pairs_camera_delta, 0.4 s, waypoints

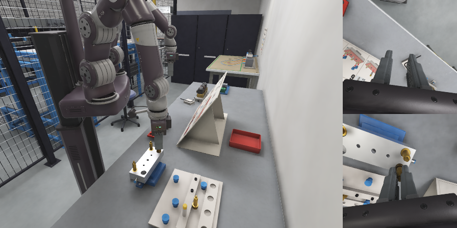R -48 115 654, -1 88 47, -14 -46 87, 11. L -6 -245 1040, -1 88 47, -9 -46 88, 30. Base. Camera 1353, 0 -89 -47

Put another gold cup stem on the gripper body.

R: position x=+1 y=+7 z=+4 grip=-11 | L: position x=+0 y=+0 z=+0 | base forward=+0 left=+0 turn_left=+0.0
